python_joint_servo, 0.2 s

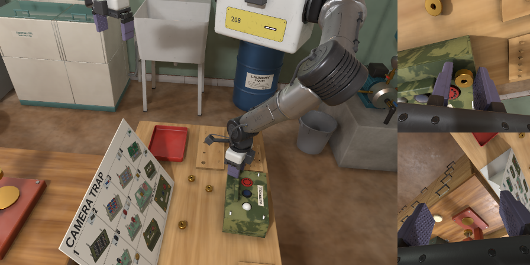R joints 69 59 -48 124 94 -115 62, 409 -300 472, 0 0 -100, 0 100 0, 94. L joints 89 14 -147 113 57 -40 -153, 348 121 93, 0 0 -100, -100 -3 0, 32. Torso joints 504. Base. Camera 1013 372 803, -67 -40 -63, -55 84 4
right.servo_j([1.198, 1.034, -0.840, 2.171, 1.643, -2.011, 1.083])
right.gripper.move(0.094)
left.servo_j([1.548, 0.244, -2.570, 1.966, 1.001, -0.694, -2.672])
left.gripper.move(0.032)
torso.move(0.504)
base.move(0.000, 0.000, 0.000)

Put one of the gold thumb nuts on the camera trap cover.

right.servo_j([1.195, 1.035, -0.841, 2.174, 1.642, -2.009, 1.084])
left.servo_j([1.365, 0.437, -2.297, 1.965, 0.990, -0.943, -2.449])
torso.move(0.505)
